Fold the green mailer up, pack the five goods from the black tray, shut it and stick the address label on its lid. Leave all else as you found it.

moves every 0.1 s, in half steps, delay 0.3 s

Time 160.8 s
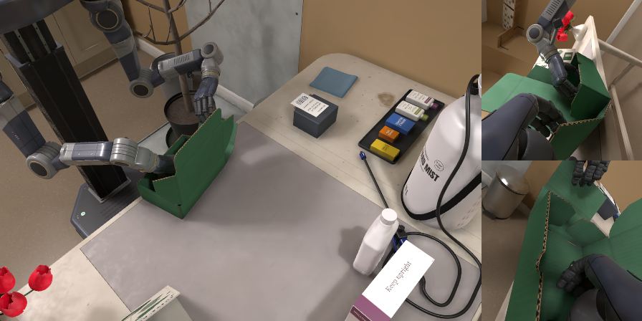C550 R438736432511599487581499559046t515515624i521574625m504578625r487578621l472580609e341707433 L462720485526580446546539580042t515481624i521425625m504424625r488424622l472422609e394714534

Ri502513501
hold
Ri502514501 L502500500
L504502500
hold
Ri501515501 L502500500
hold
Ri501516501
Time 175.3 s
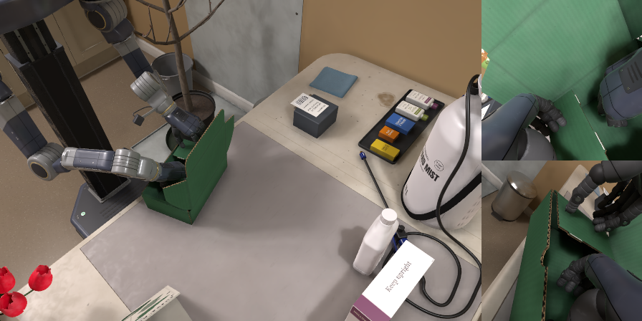C550 R440736425512599488574499567047t515516625i521578625m504578625r487578621l473580609e345704429 L450716452506600497409507540050t517487625i521422625m504422625r487422622l472420609e406711526

L502504504504470508500t500494499i500504500m500504500r500503500
L504502502504484514500t500494499
L506502502504498520500t501493498i500503499m500503499
Ri501506500 L506504502504504522500t501486496i500507498m500504498
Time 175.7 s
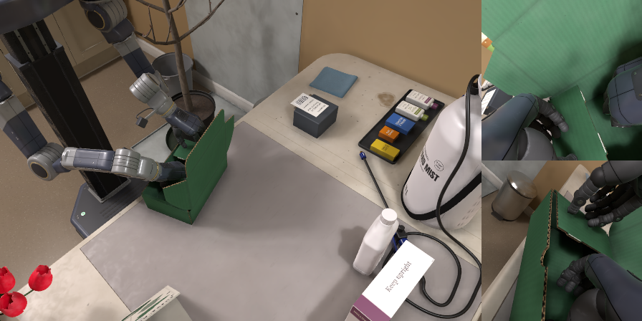C550 R440736425512599488574499567047t515516625i521578625m504578625r487578621l473580609e345704429 L450717453502600499403502525028t515477625i521433625m504434625r487434622l472431609e408711523

Rt500499499 L504506502504508522500t502481494i500511497m501506498
L504504502506518516500t501486496i500508498m501504499
L506502502504528510500t501493498m500502500
Rt501500500 L504500504504534508500t498515505i500490503m499494503
